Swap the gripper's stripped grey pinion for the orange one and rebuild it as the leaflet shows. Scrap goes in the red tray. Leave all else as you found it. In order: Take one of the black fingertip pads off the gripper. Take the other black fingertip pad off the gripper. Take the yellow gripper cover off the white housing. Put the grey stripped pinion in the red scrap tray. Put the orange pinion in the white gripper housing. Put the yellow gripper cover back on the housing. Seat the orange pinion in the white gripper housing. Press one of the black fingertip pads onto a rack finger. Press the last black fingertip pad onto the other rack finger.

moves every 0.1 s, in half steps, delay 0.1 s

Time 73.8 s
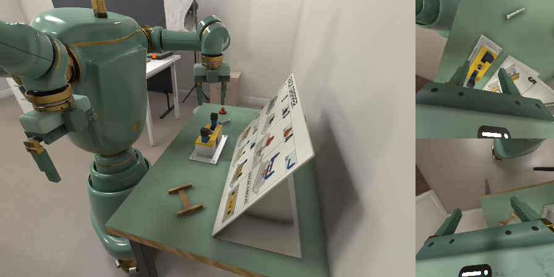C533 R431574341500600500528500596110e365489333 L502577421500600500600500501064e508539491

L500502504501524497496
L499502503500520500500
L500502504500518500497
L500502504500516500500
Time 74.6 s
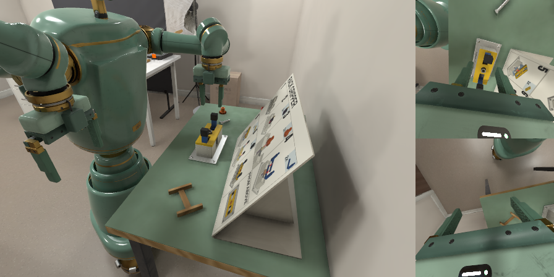C533 R431574341500600500528500596110e365489333 L503578422500600500596500472050e508543491

hold
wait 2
L501502502
L501508502500500500497
L504516503
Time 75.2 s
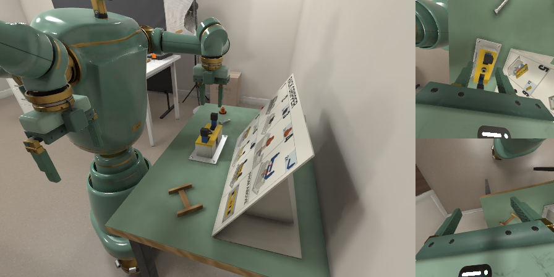C533 R431574341500600500528500596110e365489333 L503578422500600500596500471050e508543491

L507522501
L509526500
L509528500499500498496
L507528501
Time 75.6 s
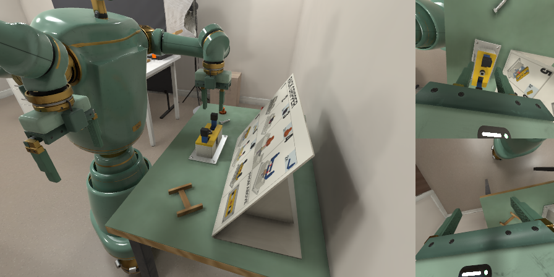C533 R431574341500600500528500596110e365489333 L504583423500600500596500471047e508547491

L504528503
L499528503
L499522503500502500497
L499516503
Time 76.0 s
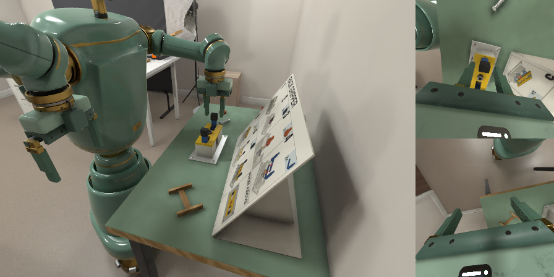C533 R431574341500600500528500596110e365489333 L505589423500600500596499471043e507552492

L498510501500500500500
hold
hold
hold
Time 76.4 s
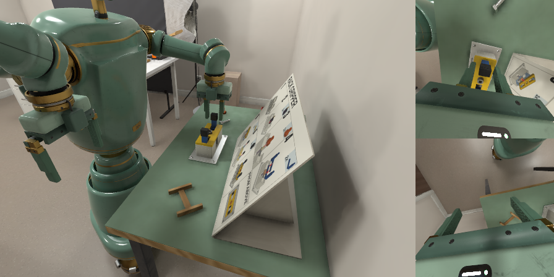C533 R431574341500600500528500596110e365489333 L505591423500600500596500471040e507554492

hold
hold
L502498499500500500460
Le496506497
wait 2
L498500501
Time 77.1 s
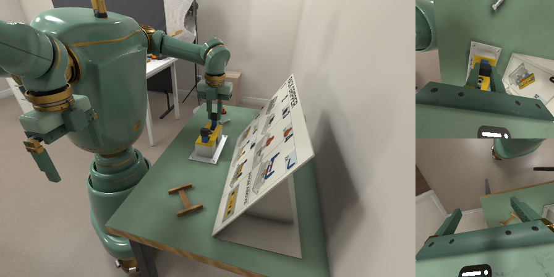C533 R431574341500600500528500596110e365489333 L505591423500600500596500471023e506555492

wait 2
L499498503
L499494503
L498490501
L500486500
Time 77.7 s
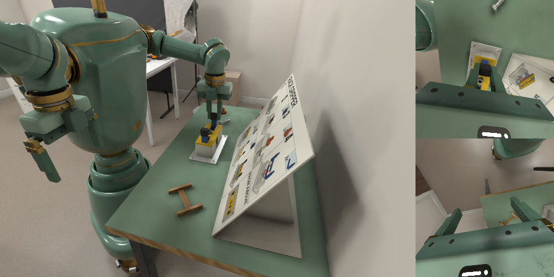C533 R432574341500600500528500596110e365489332 L505591423500600500596500471024e506555492

L500484500
L500484500
L500484500
L500484500
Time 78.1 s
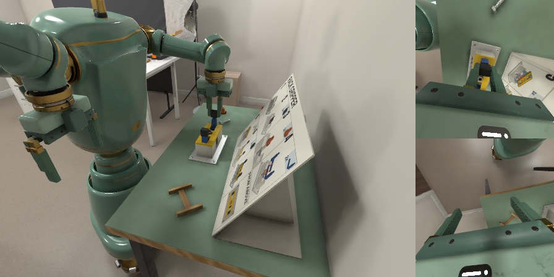C533 R432574341500600500528500596110e365489333 L505588423500600500596500471024e507552492

L498486501
L498488501
L500490500
L500492500
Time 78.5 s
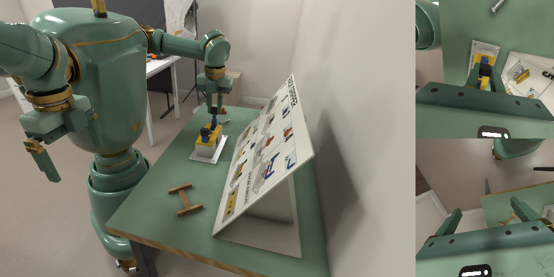C533 R431574341500600500528500596110e365489332 L505585423500600500596500471024e507550492

hold
hold
hold
L500498509
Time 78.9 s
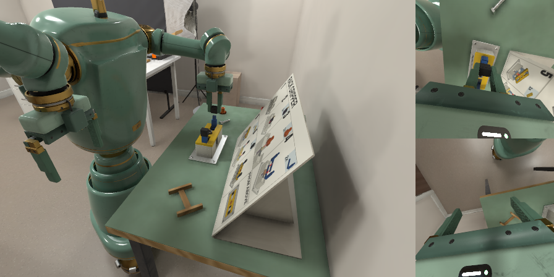C533 R431574341500600500528500596110e365489332 L505584423500600500596500471024e507549492

L502498517
L508496529
L513496543
L517498554e503506550
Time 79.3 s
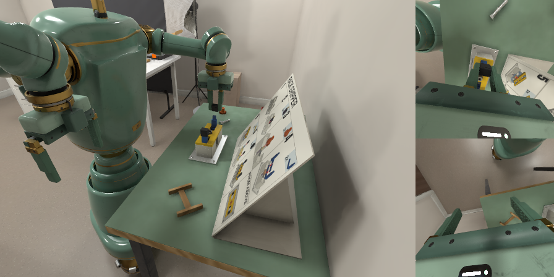C533 R431574341500600500528500596110e365489332 L507584427500600500596499471024e508548495

L518504558e500514552
L515526551
L511550539
L506570521
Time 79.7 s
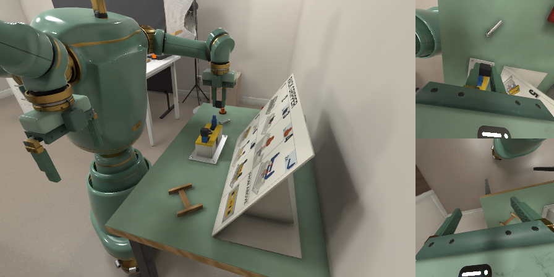C533 R431574341500600500528500596110e365489333 L510588438500600499596500471024e508552506

L505578506
L501576502e476568501
L496568502e476564501
L495560503e477554503
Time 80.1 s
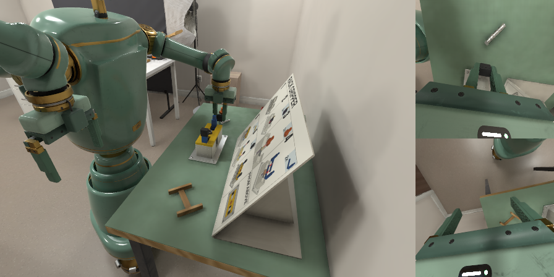C533 R432574341500600500528500596110e365489333 L511604440500600500596500471024e504565509

L494552501
L498536501
L500522500
L500510500
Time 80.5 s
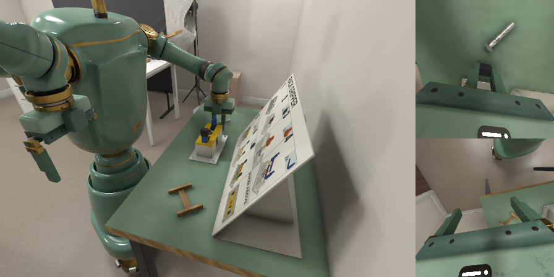C533 R431574341500600500528500596110e365489333 L510613441500600500596500471024e500574509

hold
hold
L498502501
L501500502501500502517
hold
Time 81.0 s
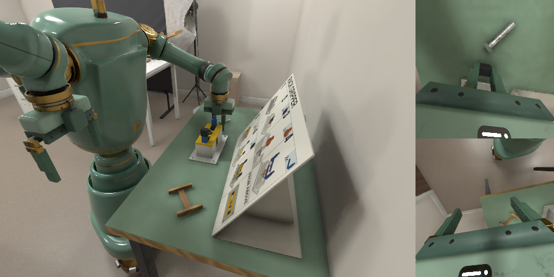C533 R431574341500600500528500596110e365489333 L510613441501600500596499471024e499574509

hold
L498498501
hold
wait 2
L498494501
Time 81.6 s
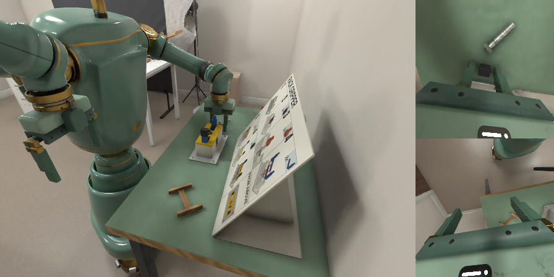C533 R431574341500600500528500596110e365489333 L510614441500600500596500471041e499574509

L498488501
L498480501
L498472501
L500462500
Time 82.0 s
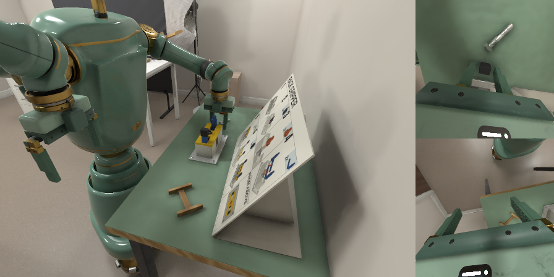C533 R431574341500600500528500596110e365489333 L510611441500600500596500471041e500572510

L500456500
L499448498e516464496
L499438498
L498430501
